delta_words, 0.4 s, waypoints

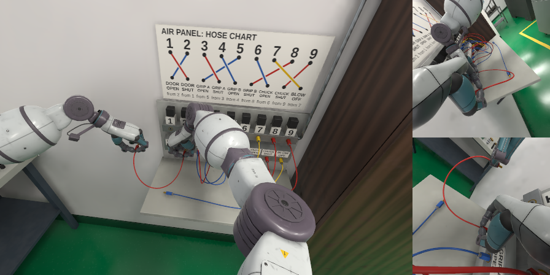R -72 611 618, 23 97 9, -95 20 22, 0, tips 24 45 133, 27 71 136, 9 55 78. L -259 537 566, 12 98 18, -99 13 -2, 0, tips 25 -44 133, 27 -71 136, 9 -55 79. Base. Camera 708, 3 63 78, 100 -4 0

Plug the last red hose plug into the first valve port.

R up 4 away 1t501504498i501495497m500500500 L right 0t501492496i502510495m500500500
